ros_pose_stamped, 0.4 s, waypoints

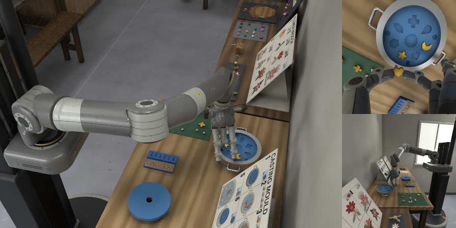R 606 279 64, 1 -3 -100, 41 -91 3, 18, tips 0 -23 158, 30 110 168, 0 19 160, -30 110 168. Camera 658 -706 1122, -17 70 -69, 97 23 -1
pose: {position: {x: 0.6063, y: 0.2790, z: 0.0637}, orientation: {x: 0.978, y: 0.209, z: -0.001, w: 0.017}}
gripper: {position: 0.0179}
thumb: {thumb_x: 0.0000, thumb_y: -0.0226, thumb_z: 0.1578}
index: {index_x: 0.0303, index_y: 0.1102, index_z: 0.1679}
middle: {middle_x: 0.0000, middle_y: 0.0186, middle_z: 0.1600}
ring: {ring_x: -0.0303, ring_y: 0.1103, ring_z: 0.1681}

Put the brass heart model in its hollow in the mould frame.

pose: {position: {x: 0.6555, y: 0.2467, z: 0.0514}, orientation: {x: 0.915, y: 0.404, z: 0.006, w: 0.017}}
gripper: {position: 0.0031}
thumb: {thumb_x: 0.0000, thumb_y: -0.0212, thumb_z: 0.1569}
index: {index_x: 0.0303, index_y: 0.1109, index_z: 0.1672}
middle: {middle_x: 0.0000, middle_y: 0.0154, middle_z: 0.1589}
ring: {ring_x: -0.0303, ring_y: 0.1109, ring_z: 0.1674}
